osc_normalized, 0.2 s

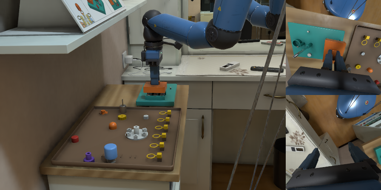R 334 -391 156, 0 0 -100, 0 100 0, 94. L 466 39 92, 0 1 -100, -32 95 1, 13. Base. Camera -92 1110 481, 47 -81 -34, -87 -48 -5

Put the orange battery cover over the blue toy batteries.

[0.000, 0.000, 0.000, 0.000, 0.000, 0.000, -1.00, 0.018, -0.019, -0.048, -0.004, 0.003, 0.043, 1.00, 0.000, 0.000, 0.000]
